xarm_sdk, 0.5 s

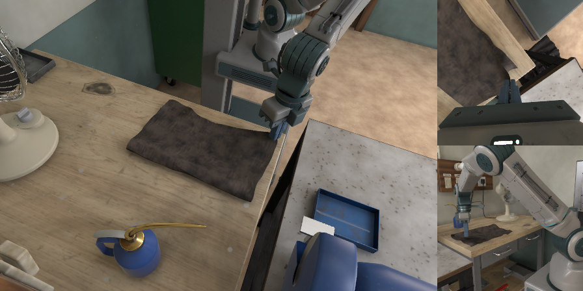R 171 -497 65, 0 0 -100, 59 81 0, 2. Camera 162 -979 590, -16 59 -79, 93 36 8
arm.set_servo_cartesian([170.7, -497.5, 65.3, -179.8, 0.1, 144.1])
arm.set_gripper_position(14)

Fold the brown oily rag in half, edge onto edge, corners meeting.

arm.set_servo_cartesian([158.2, -488.9, 48.6, -179.9, 0.1, 144.1])
arm.set_gripper_position(40)
